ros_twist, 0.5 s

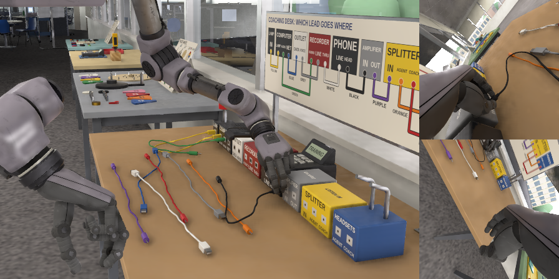R 498 -275 928, 32 -18 -93, 29 95 -8, 29, tips 15 25 124, 22 69 125, 5 69 126, -11 40 67, -27 38 59. L 405 351 845, 30 2 -95, -76 61 -23, 5, tips 16 -37 124, 21 -59 126, 5 -56 125, -12 -43 56, -28 -41 51. Base. Camera 1070 -681 1291, -63 73 -26, 76 65 0

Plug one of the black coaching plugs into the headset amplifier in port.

right_twist: {linear: {x: 0.000, y: 0.000, z: 0.000}, angular: {x: 0.00, y: 0.00, z: 0.00}}
right_gripper: {position: 0.029}
right_thumb: {thumb_x: 0.000, thumb_y: 0.000, thumb_z: 0.000}
right_index: {index_x: 0.000, index_y: 0.000, index_z: 0.000}
right_middle: {middle_x: 0.000, middle_y: 0.000, middle_z: 0.000}
right_ring: {ring_x: 0.000, ring_y: 0.000, ring_z: 0.000}
right_little: {little_x: 0.000, little_y: 0.000, little_z: 0.000}
left_twist: {linear: {x: 0.004, y: 0.011, z: 0.002}, angular: {x: 0.02, y: 0.00, z: -0.05}}
left_gripper: {position: 0.000}
left_thumb: {thumb_x: 0.002, thumb_y: -0.018, thumb_z: -0.012}
left_index: {index_x: 0.000, index_y: 0.011, index_z: -0.007}
left_middle: {middle_x: 0.000, middle_y: 0.008, middle_z: -0.005}
left_ring: {ring_x: 0.000, ring_y: 0.000, ring_z: 0.000}
left_little: {little_x: 0.000, little_y: 0.000, little_z: 0.000}
cmd_vel: {linear: {x: 0.000, y: 0.000}, angular: {z: 0.000}}
